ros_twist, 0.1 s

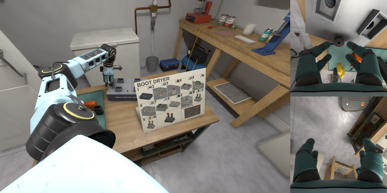R 382 -259 314, 0 0 -100, 0 100 0, 112, tips 19 -66 131, 19 66 131, -19 66 131, -19 -66 131. L 360 634 112, -24 10 -97, -40 -92 0, 39, tips 19 27 131, 19 -28 131, -19 -27 131, -19 27 131. Base. Head 42 48. Camera 111 54 603, 49 45 -75, 67 -74 0

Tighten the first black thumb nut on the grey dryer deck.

right_twist: {linear: {x: 0.000, y: 0.000, z: 0.000}, angular: {x: 0.00, y: 0.00, z: 0.00}}
right_gripper: {position: 0.112}
right_thumb: {thumb_x: 0.000, thumb_y: 0.000, thumb_z: 0.000}
right_index: {index_x: 0.000, index_y: 0.000, index_z: 0.000}
right_middle: {middle_x: 0.000, middle_y: 0.000, middle_z: 0.000}
right_ring: {ring_x: 0.000, ring_y: 0.000, ring_z: 0.000}
left_twist: {linear: {x: -0.004, y: -0.009, z: -0.001}, angular: {x: -0.02, y: 0.01, z: 0.75}}
left_gripper: {position: 0.039}
left_thumb: {thumb_x: 0.000, thumb_y: 0.000, thumb_z: 0.000}
left_index: {index_x: 0.000, index_y: 0.000, index_z: 0.000}
left_middle: {middle_x: 0.000, middle_y: 0.000, middle_z: 0.000}
left_ring: {ring_x: 0.000, ring_y: 0.000, ring_z: 0.000}
cmd_vel: {linear: {x: 0.000, y: 0.000}, angular: {z: 0.00}}
head: {pan: 0.00, tilt: 0.00}
